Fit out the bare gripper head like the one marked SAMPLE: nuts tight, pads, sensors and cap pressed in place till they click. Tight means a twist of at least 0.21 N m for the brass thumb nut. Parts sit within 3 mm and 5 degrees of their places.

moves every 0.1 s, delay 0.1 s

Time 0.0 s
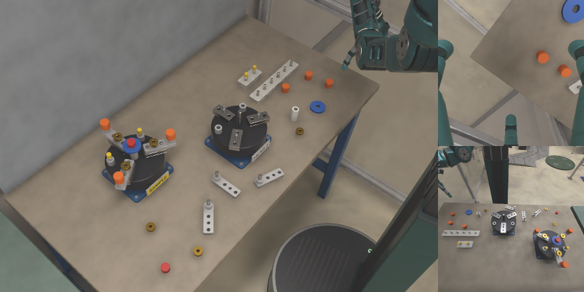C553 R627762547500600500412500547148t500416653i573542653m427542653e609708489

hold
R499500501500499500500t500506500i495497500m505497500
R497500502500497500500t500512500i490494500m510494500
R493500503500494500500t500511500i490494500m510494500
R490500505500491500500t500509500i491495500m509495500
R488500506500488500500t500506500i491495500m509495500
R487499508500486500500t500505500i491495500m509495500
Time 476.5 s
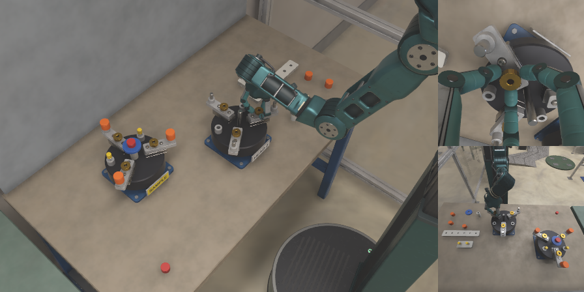C553 R535770491500600500439500421028t500477652i519511651m481511652e579725444

R501500500500460500500t500501500
R501500500500458501500t500499500i501501500m499501500
R500499500500458501500m498501500
R500499500501458501500t500499500
R500500501501459501500i501501500
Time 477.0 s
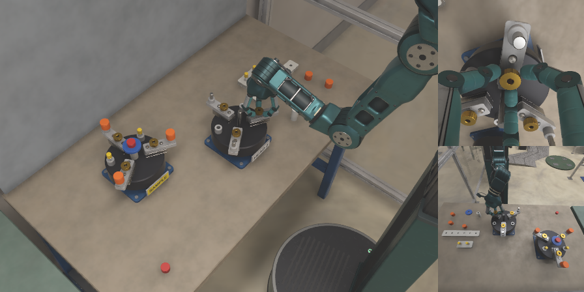C553 R535770491500600499508499400030t500476652i520511652m480511652e589728440

R500500501500461500500i501501501m499501501
R500500500500475500500
Rt500499501i501501501
hold
R500500500
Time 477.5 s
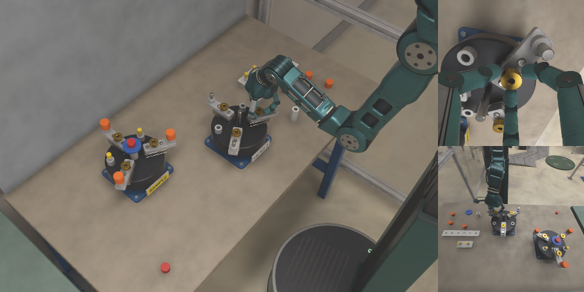C553 R535770491500600500550500414033t500475653i521512653m479512653e594730438

Rt500503500i497499500m503498500
Rt500506500i495497500m505497500
Rt500506500
Rt500506500i498499500m505497500
R500500500500502500500t500502499i498499499m502499499
R500500500500513500500t500507497i491495496m508495496
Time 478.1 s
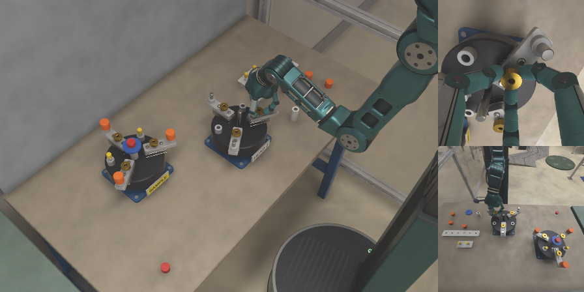C553 R535770491500600500550500413025t500480654i519511653m482510653e594730438

R500501500500526500500t500511494i485491492m514492492
R500500500500532500500i487492493m512493493
R500500500500533500500i488493494m511494494
R500499500500534500500t500510496
R500499499500534499500
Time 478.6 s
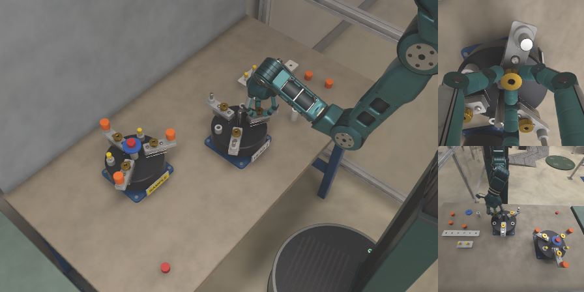C553 R535770491500600500503500400022t500481652i518510652m483510652e590729439

R500499499500533499500
R501499500500533500500
R501499500500533500500
R500499499500531500500
R500499499500520499500
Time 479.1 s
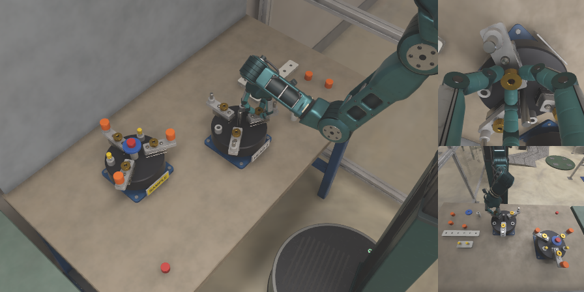C553 R535770491500600500446500416023t500481653i517510652m483510652e582726443

Rt500511495i487493494m512493494
Rt500510495i488493494
hold
Rt500507497i491495496m509495496
Rt500503499i497498499m503498499
Rt500499500i501500500m499500500
Rt500499500i501501500m499501500
Rt500498500i502501500m499501500
Rt500498500i502501500m498501500
Rt500497500i502501500m497502500
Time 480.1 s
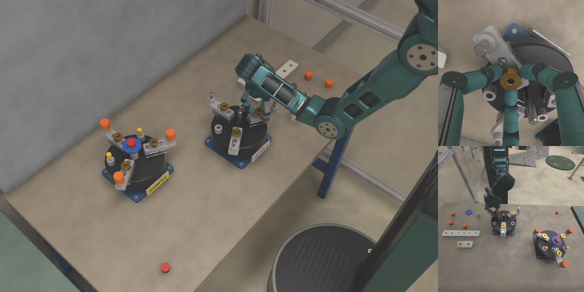C553 R535770491501600500436500423028t500478653i519511653m481511653e579725444

hold
Rm499501500
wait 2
Ri501500500
R501500500500498501500
R501500500500484501500
R501501500500468500500
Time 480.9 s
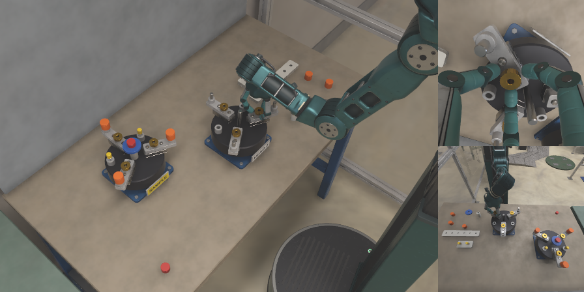C553 R535770491500600500439500421033t500475653i521512653m479512653e580725444

R501500499500460500500
R501500499500458500500
R500500500500458500500
R500500500500458500500
R500499500500459501500
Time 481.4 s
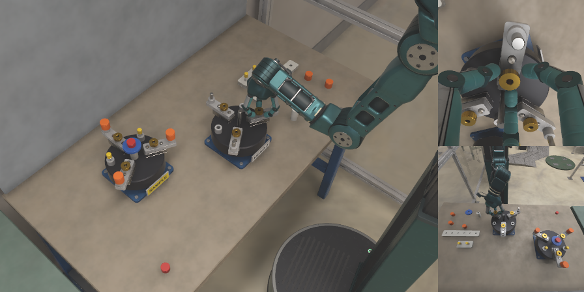C553 R535770491501600500508499400033t500475653i521512653m479512653e589729439

R500499500500462501500
R501500500501475501500
R501500500
R500500500500499500500
hold
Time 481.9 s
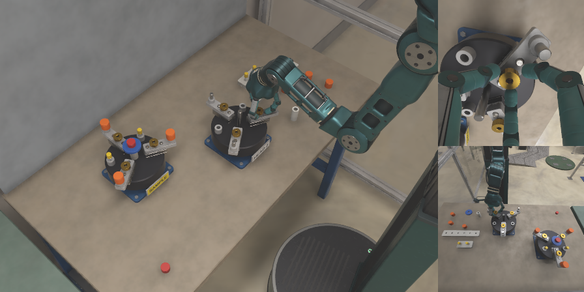C553 R535770491500600500550500413033t500475653i521512653m479512653e595730437

Rt500504500i497498500m503498500
Rt500506500i495497500m505497500
Rt500506500
Rt500501500i495497500m505497500
R501500499500502500500t500504498i496498498m504498498
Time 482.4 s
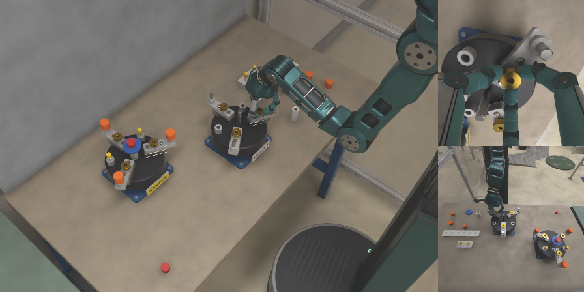C553 R535769491500600500550500413025t500479654i518511653m482510653e595730437

R501500499500513500500t500510496i490494495m510494495
R500501500500526500500t500515493i485491491m515491491
R500500500500532499500t500516493i484491491m516490491
R501500499500533499500
R501500499500534500500
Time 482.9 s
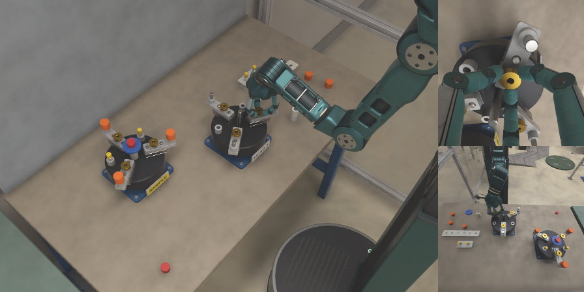C553 R535770491500600500515500401022t500480653i516510652m484509652e592729438

R501500499500534500500
R501500499499533500500
R501500499499533499500
R501500499500533499500
R501500499500531499500
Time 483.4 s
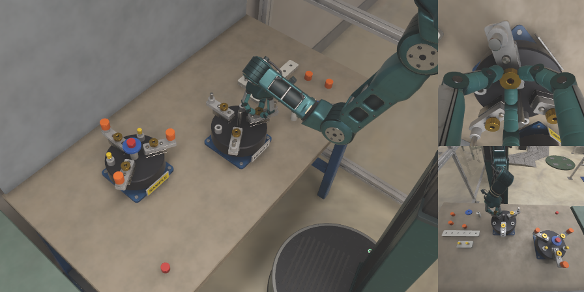C553 R535770491500600500455500410022t500480653i516509652m484510652e584727442

R501500499499520500500
R501500499499508500500
hold
hold
R500500499500500500500
hold
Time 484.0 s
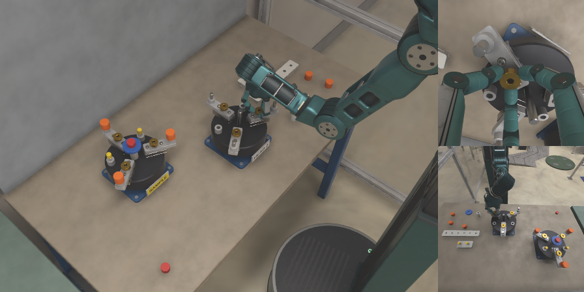C553 R535770491500600500435500424022t500480653i516509652m484510652e579725444

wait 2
Rt500513494i487492493m513491493
Rt500505498i495496498m506496498
Rt500499500i501500500m499500500
Rt500499500
R501500500t500499500i501501500m499501500
Rt500498500i502501500m498501500
R500500500t500496500i504502500m497502500
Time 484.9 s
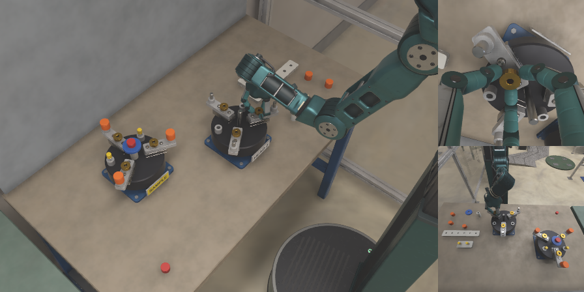C553 R535770491500600500435500424027t500478653i518510653m481511653e579725444

Rm497502499
Rt500498500i502501500
Rt500500499m499500500
Rt500501499
hold
R499500501500498500500
R499500501500485500500
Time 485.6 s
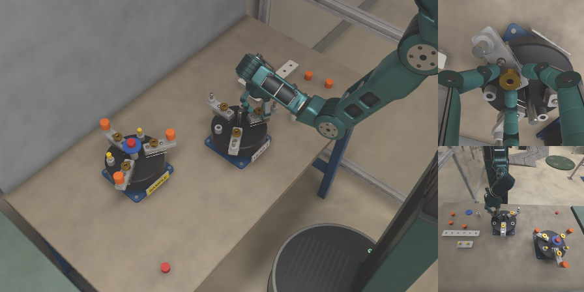C553 R535770491500600500435500424033t500475652i521512653m478513653e579725444

R499500501500470500500
R500500500500460500500
R501500500500458500500
R501500500500458500500
R500500500500458500500
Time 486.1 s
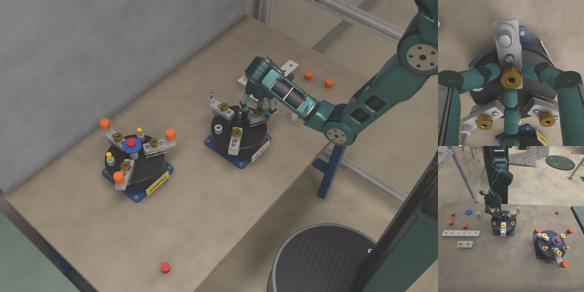C553 R535770491500600500482500402033t500475652i521512653m478512653e586728441

R500500500500458501500
R501501500500459501500
R501500500500472501500
hold
R500500500500498500500
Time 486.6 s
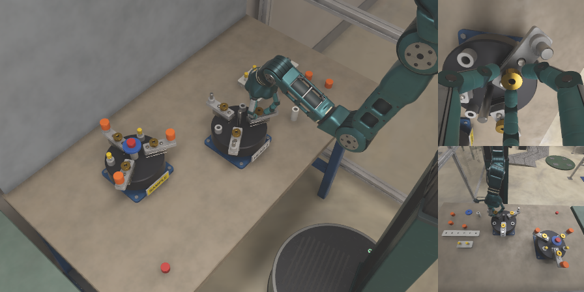C553 R535770491500600500549500413033t500475652i521512653m478512653e594730438

hold
Rt500501500i498499500m502499500
Rt500505500i495497500m505497500
hold
Rt500505500i499500500m505497500
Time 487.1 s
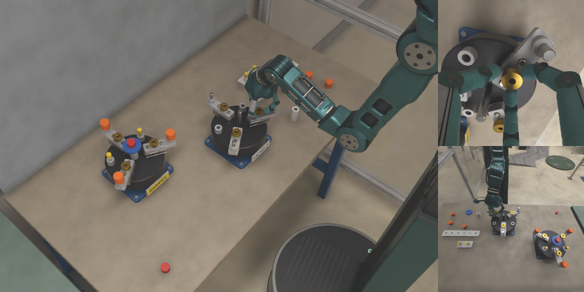C553 R535770491500600500551500414030t500476652i520511653m480512653e594730438

Rt500505500m501500499
Rt500501499i496498498m503498498
Rt500505497i489494495m509495495
Rt500508496i485491493m513493494
hold
R500500500500511500500
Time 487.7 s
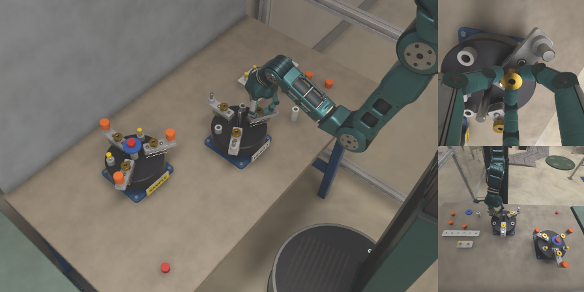C553 R535770491500600500550500414023t500481652i518510652m483510652e594730438

R500500500500524500500t500508496m513493494
R500500500500532500500t500509496
R500500500500533500500i486492493m513493494
R500500499500533499500
R500500499500534499500t500510496i485491493m514492493
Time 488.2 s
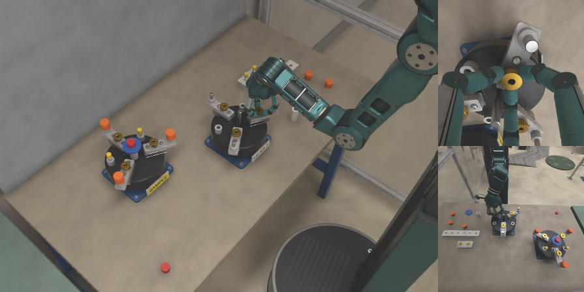C553 R535770492500600499512500401022t500481652i518510652m483510652e591729439

R500500500500534500500t500511495i484491492m515492492
R500500499500533500500t500512495i483490491m516491492
R500500499500533499500
R499500499500532499500
R499500500500522500500
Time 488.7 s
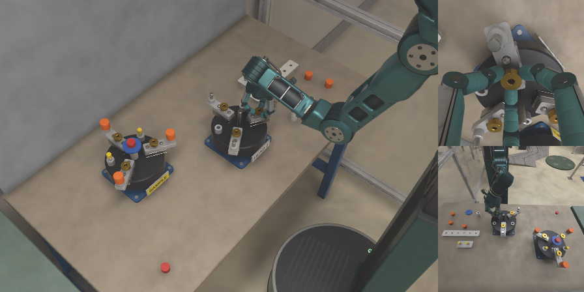C553 R535770492500600500453500412022t500481652i517510652m483510652e582726443

R500500500500510500500
hold
hold
Rt500507497i489494495m510495495
Rt500501499i498499499m502499499
Rt500499500i501500500m499500500
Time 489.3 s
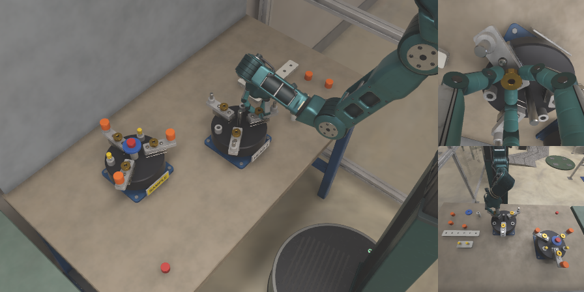C553 R535770492500600500436500423023t500480652i518510653m483510652e579725444

Rt500499500i501501500m499501500
Rt500498500i501501500m499501500
Rt500498500i502501500m498501500
Rt500497500i502501500m498501500
Rt500498500m498501500
Rm498501500
Rt500499500
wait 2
R500500499500493500500
R500500499500478500500
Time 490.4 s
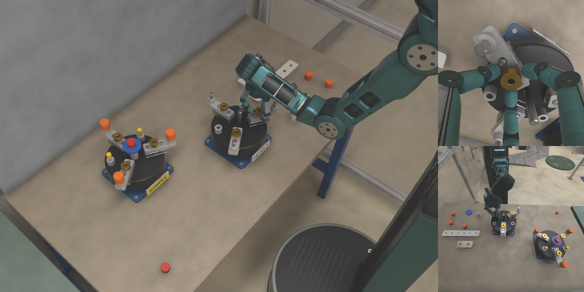C553 R535770491500600500436500423032t500475652i521512653m479512653e579725444

R500500499500465500500
R501500500500459500500
R501500500500458500500
R501500500500458500500
R500500500500458501500
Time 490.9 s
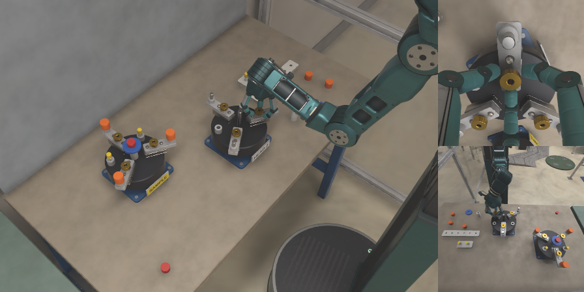C553 R535770491501600500490500401033t500475652i521512653m479512653e587728440

R500500500500459501500
R500499500500465501500
R500499501500480500500
hold
hold
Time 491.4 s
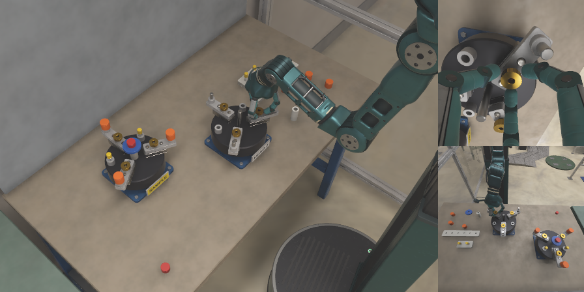C553 R535770491500600500550500413033t500475652i521512653m479512653e594730438

hold
hold
R501500499
hold
R501501499
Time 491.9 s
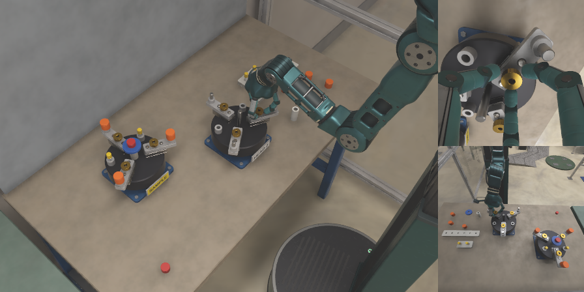C553 R535770491500600500550499414033t500475652i521512653m479512653e594730438

hold
hold
hold
Rt500504500i495497500m504498500
Rm505497500
Rt500504501i495497500
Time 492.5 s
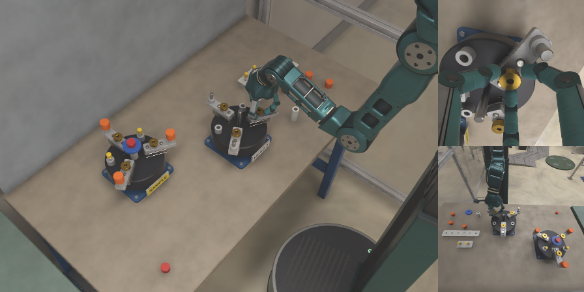C553 R535770491500600500550499414029t500477652i519511653m480512653e595730437

Rt500499500i494497499m505497500
R500500500500505500500t500502499i496497498m503498498
R500500500500517500500t500508496i490494494m509495495
R499500500500528500500t500513494i485491491m515491491
R499500500500533500500t500514494i484490491m516490491
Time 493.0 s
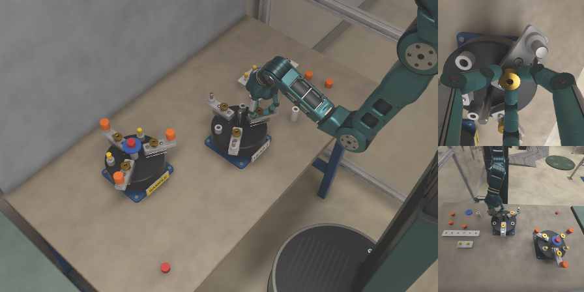C553 R535770491500600499536499407023t500478652i516509652m483510652e594730438

R499499500501534500500
R500499500501534500500
R500499501500533500500
R500499501500533500500
R500499500500534499500
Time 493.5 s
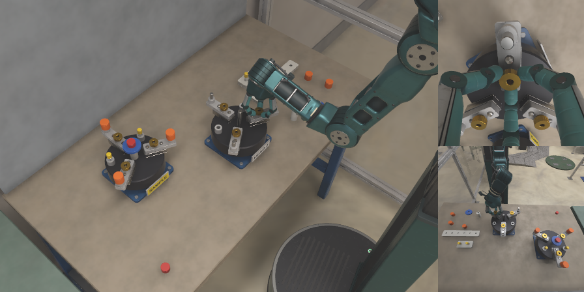C553 R535770491500600500476500403022t500479652i516509652m484510652e587728440

R500499500500534499500
R500499500500528500500
R501499500500515500500
hold
hold
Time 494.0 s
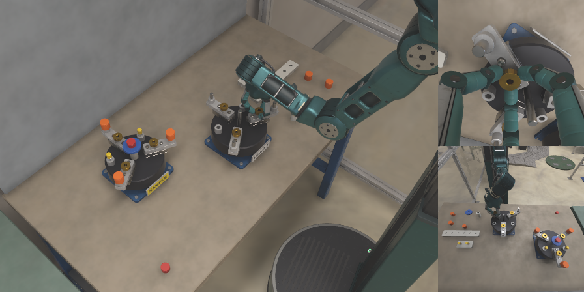C553 R535770491500600500436500423022t500479652i516509652m484510652e580725444

Rt500508497i490494495m509494495
Rt500501499i498499499m502499499
Rt500499500i501500500m499500500
Rt500499500i501501500m499501500
Rt500498500i501501500m499501500
Rt500498500i502501500m499501500
hold
Rt500501500
Rt500501500
R499499501
R499499501500494500500
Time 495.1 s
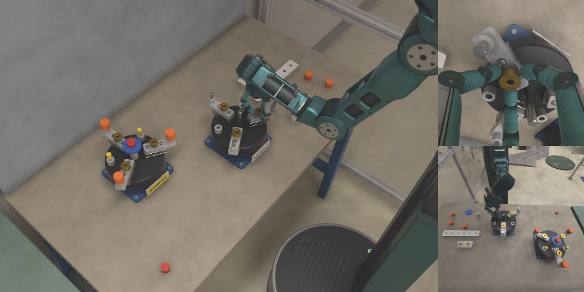C553 R535770491500600500437500423029t500477652i519511653m480511653e580725444

R499499500499479500500i502501500m499501500
R500500499499465500500t500499500
R501500500500459500500
R501499500501459501500
R500499500500459501500
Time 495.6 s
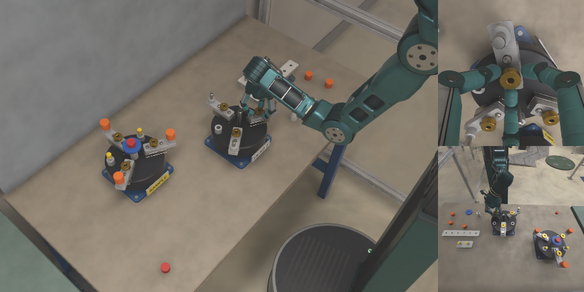C553 R535770491501600499474499403031t500476652i521512653m479512653e585727441

R500500499500459500500
R500501500500459500500m499500500
R500500500500465501500
R501500501500480501500t500499500
hold
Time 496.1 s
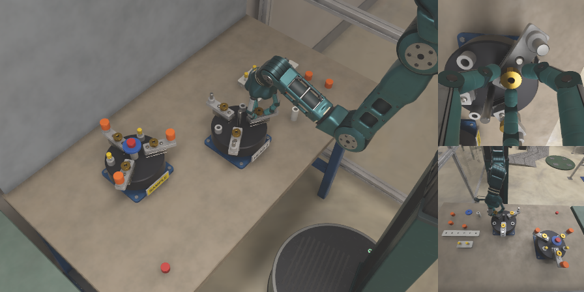C553 R535770491501600499545499410032t500476652i521512653m479512653e594730438

hold
R500500499
Rt500504500i495497500m504498500
Rm505497500
Rt500504500i495497500
Rt500505500i499499499m505497500
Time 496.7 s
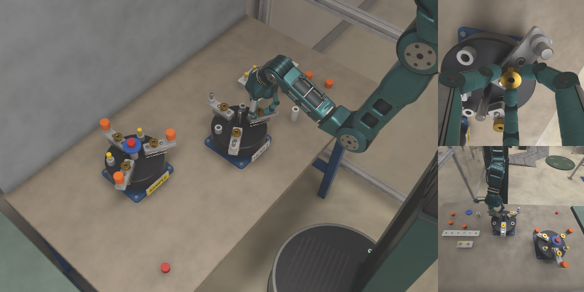C553 R535770491500600500549500413027t500478652i519511653m481511653e594730437

R500500500500505500500t500501500i498499499m501499500
R500500500500517500500t500505498i492495496m507496497
R500500500500528500500t500509495i486492493m512493493
R500500500500533500500m512493493
R500500500500534499500
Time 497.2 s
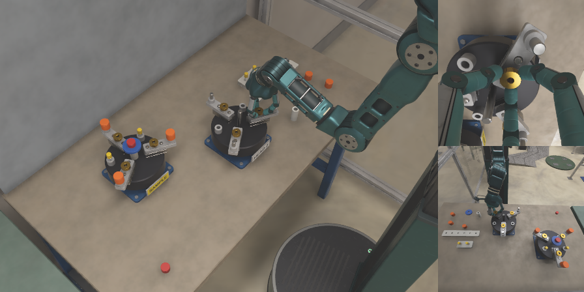C553 R535770491500600499529500404023t500479652i517510653m484509653e593730438

R500500500500534499500
R500500500500533500500
R500500501500533500500
R500500500500533499500
R500500500500534499500
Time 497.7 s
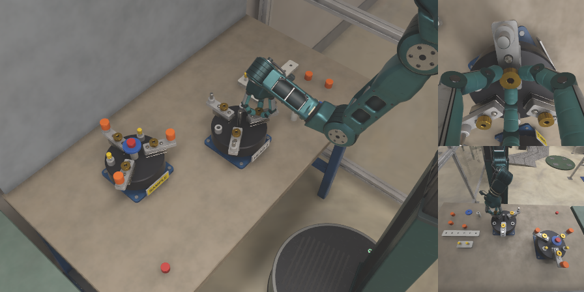C553 R535770491499600500469499405022t500479652i517510652m484509652e585727441

R500500500500529500500
R501499500500516500500
hold
Rt500510496i488492494m512493494
Rt500511496i486491493m513492493
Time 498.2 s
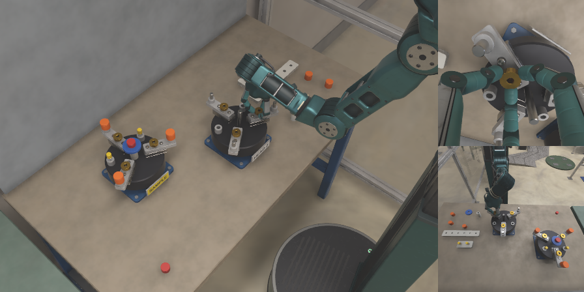C553 R535770491500600500435500424022t500479652i517510652m484509652e579725444

Rt500507497i491495496m508495496
Rt500501499i499499499m501499499
Rt500499500i501500500m499500500
R500500500t500498500i501501500m499501500
Rt500498500i502501500m499501500
Rt500498500m499501500
hold
Rt500501500
Rt500501500i502501500m498501500
Rt500499500
R500500500500493500500t500499500m498501500
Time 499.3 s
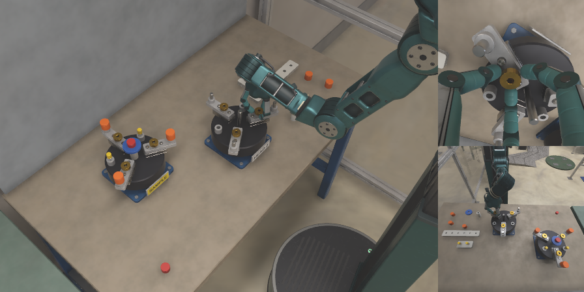C553 R535770491500600500435500424030t500477652i520512653m480511653e579725444

R500501500500478500500
R501501500500464500500
R501500499500458500500
R501499500500458500500
R500499500500458500500
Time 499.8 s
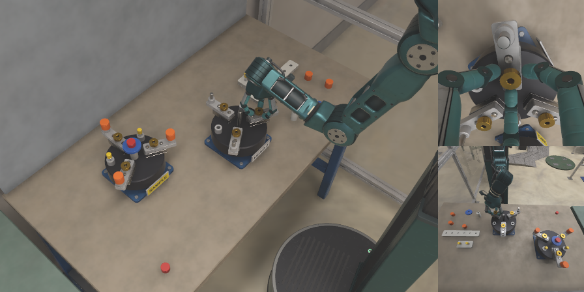C553 R535770491501600499482500402032t500476652i521512653m479512653e585727441

R500500500500458501500
R500500500500458501500
R500500500500464501500
R500500501501480501500
hold
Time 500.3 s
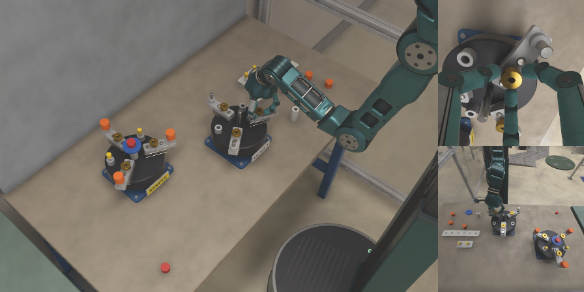C553 R535770491500600500549500413032t500476652i521512653m479512653e594730438

R500500500500500500500
hold
hold
Rt500504500i496498500m504498500
Ri495497500m505497500
Rt500504500
